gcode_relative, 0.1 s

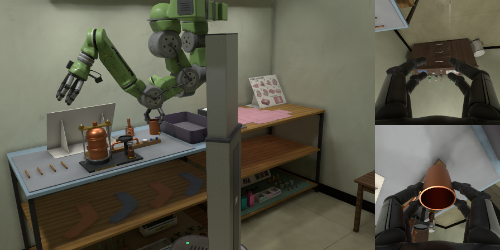R 420 -352 928, -4 25 -97, -99 -12 1, 52, tips 19 -34 146, 18 35 146, -18 35 146, -18 -34 146. L 373 492 1241, 40 41 -82, -71 71 0, 45, tips 18 31 146, 18 -31 147, -18 -31 147, -18 31 146. Base. Camera -480 1487 1454, 33 -91 -26, -94 -34 -4

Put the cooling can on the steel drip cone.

T1 G91 G1 X13.3 Y22.7 Z9.8 A0.2 B-0.1 C0.4 S37.7
T2 G91 G1 X0.3 Y0.3 Z-0.2 A0.0 B0.0 C0.0 S46.0
